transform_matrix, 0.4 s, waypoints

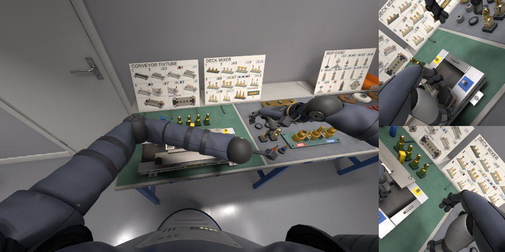R 477 -308 171, 0 0 -100, 91 42 0, 68, tips 15 5 124, 23 89 125, 7 88 126, -10 40 66, -21 39 60. L 397 -166 102, 0 0 -100, -98 18 0, 44, tips 15 -17 124, 23 -76 125, 6 -77 125, -10 -41 66, -22 -40 59. Base. Head 0 50. Camera 127 0 602, 64 0 -77, 0 -100 0
right matrix: -0.421 0.907 0.003 0.477 0.907 0.421 0.002 -0.308 0.001 0.004 -1.000 0.171; gripper: 0.068; thumb: 0.015 0.005 0.124; index: 0.023 0.089 0.125; middle: 0.007 0.088 0.126; ring: -0.010 0.040 0.066; little: -0.021 0.039 0.060
left matrix: -0.180 -0.984 -0.001 0.397 -0.984 0.180 -0.002 -0.166 0.002 0.001 -1.000 0.102; gripper: 0.044; thumb: 0.015 -0.017 0.124; index: 0.023 -0.076 0.125; middle: 0.006 -0.077 0.125; ring: -0.010 -0.041 0.066; little: -0.022 -0.040 0.059
base: 0.000 0.000 0.000
head: 0.000 0.874

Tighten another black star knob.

right matrix: -0.421 0.907 0.003 0.476 0.907 0.421 0.003 -0.309 0.001 0.004 -1.000 0.171; middle: 0.006 0.089 0.125
left matrix: -0.181 -0.983 -0.001 0.399 -0.983 0.181 0.000 -0.166 0.000 0.001 -1.000 0.101; gripper: 0.036; thumb: 0.015 -0.022 0.124; index: 0.023 -0.072 0.125; middle: 0.006 -0.072 0.125
